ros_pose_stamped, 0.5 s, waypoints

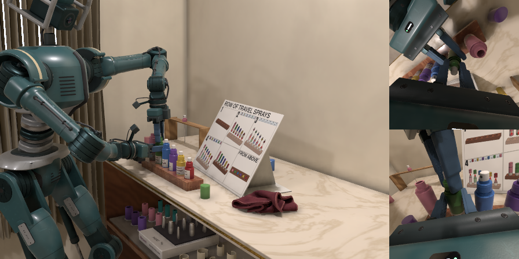R 351 207 95, 55 83 -8, 84 -55 1, 31. L 349 204 131, 4 0 -100, 2 100 0, 22. Base. Camera 957 -1338 497, -28 94 -20, 96 29 0
right_pose: {position: {x: 0.3514, y: 0.2071, z: 0.0953}, orientation: {x: -0.646, y: -0.352, z: -0.598, w: 0.318}}
right_gripper: {position: 0.0314}
left_pose: {position: {x: 0.3494, y: 0.2041, z: 0.1310}, orientation: {x: 0.008, y: 1.000, z: -0.002, w: 0.019}}
left_gripper: {position: 0.0225}
base: {forward: 0.0000, left: 0.0000, turn_left: 0.000}

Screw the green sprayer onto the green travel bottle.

right_pose: {position: {x: 0.3521, y: 0.2060, z: 0.0951}, orientation: {x: -0.647, y: -0.350, z: -0.598, w: 0.318}}
right_gripper: {position: 0.0004}
left_pose: {position: {x: 0.3512, y: 0.2058, z: 0.1296}, orientation: {x: 0.545, y: 0.838, z: -0.007, w: 0.026}}
left_gripper: {position: 0.0000}
base: {forward: 0.0001, left: -0.0001, turn_left: 0.000}
